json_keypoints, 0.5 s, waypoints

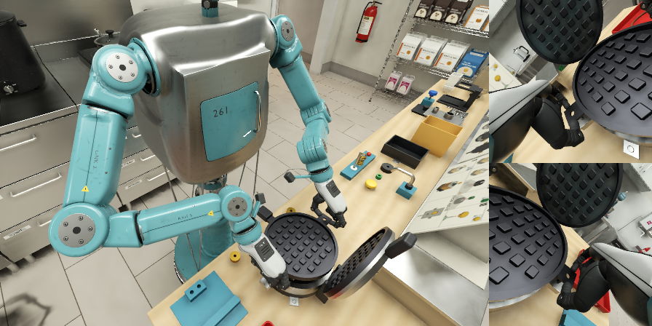R 444 -161 891, 3 -1 -100, 100 -1 3, 14, tips 17 26 106, 18 67 108, 6 45 63. L 444 87 891, 2 0 -100, -100 1 -2, 14, tips 17 -26 107, 17 -67 107, 6 -45 63. Base. Camera 578 -392 1495, -53 52 -67, 68 73 4
{"right": {"points": [439.5, -160.3, 1011.1, 426.5, -160.7, 890.6, 460.6, -161.1, 891.7], "thumb": [17.3, 26.5, 106.4], "index": [17.9, 66.6, 107.6], "middle": [6.1, 44.6, 63.0]}, "left": {"points": [441.4, 87.0, 1010.5, 426.6, 87.7, 890.2, 460.8, 87.3, 890.9], "thumb": [17.3, -26.5, 106.9], "index": [17.3, -66.6, 107.2], "middle": [6.2, -44.6, 62.9]}, "base": [0.0, 0.0, 0.000]}

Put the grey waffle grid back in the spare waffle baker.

{"right": {"points": [441.1, -160.3, 1004.3, 435.2, -160.6, 884.0, 455.3, -160.9, 884.7], "thumb": [19.3, 43.2, 98.4], "index": [20.3, 51.5, 100.4], "middle": [6.1, 44.6, 62.9]}, "left": {"points": [445.9, 87.2, 1004.8, 437.8, 87.4, 884.6, 458.0, 87.2, 884.9], "thumb": [20.1, -42.4, 98.9], "index": [19.3, -53.5, 102.0], "middle": [6.2, -44.7, 62.8]}}
